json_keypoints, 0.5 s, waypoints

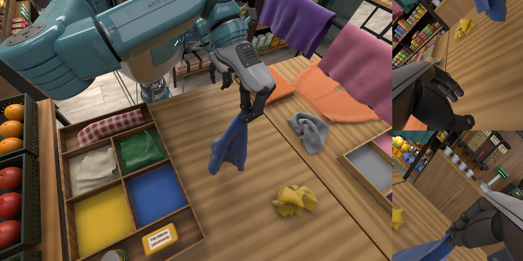R 580 -295 1095, 20 -12 -97, 84 -49 23, 0, tips 15 41 126, 22 49 125, 6 48 126. L 398 1 853, 9 -2 -100, -97 23 -9, 36, tips 15 -21 124, 21 -72 125, 4 -72 125. Base. Camera 595 -547 1379, -25 47 -85, 85 52 4
{"right": {"points": [555.6, -281.2, 1211.5, 571.4, -290.4, 1092.5, 588.2, -300.2, 1097.2], "thumb": [15.2, 40.7, 125.8], "index": [21.7, 48.6, 125.1], "middle": [6.1, 48.0, 126.4]}, "left": {"points": [387.8, 3.0, 973.0, 371.4, 7.3, 851.0, 425.1, -5.7, 855.9], "thumb": [15.4, -21.4, 123.8], "index": [21.0, -71.9, 125.1], "middle": [4.4, -71.9, 125.1]}, "base": [0.0, 0.0, 0.000]}

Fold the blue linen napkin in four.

{"right": {"points": [530.7, -248.6, 1215.4, 543.8, -255.6, 1095.9, 560.9, -265.0, 1100.0], "thumb": [18.4, 72.0, 112.2], "index": [18.5, 29.5, 115.6], "middle": [4.9, 37.2, 120.3]}, "left": {"points": [387.8, 3.1, 972.9, 371.3, 7.3, 850.9, 425.2, -5.6, 855.9], "thumb": [15.5, -21.2, 123.9], "index": [20.9, -72.0, 125.1], "middle": [4.4, -71.9, 125.0]}}
